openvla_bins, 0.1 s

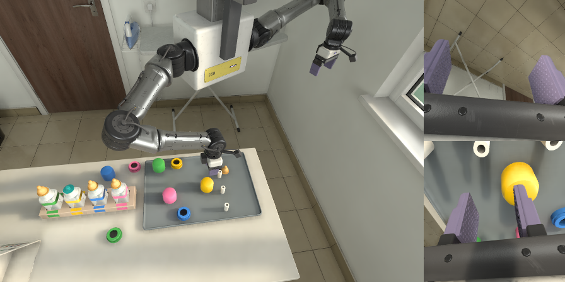R -1 112 1012, -6 65 76, 24 74 -62, 44. L 490 -326 1070, -5 65 76, -80 42 -42, 94. Base. Camera 940, 5 -65 -76

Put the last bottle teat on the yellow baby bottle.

139 125 140 128 124 124 118 128 128 128 128 128 128 255 128 128 128
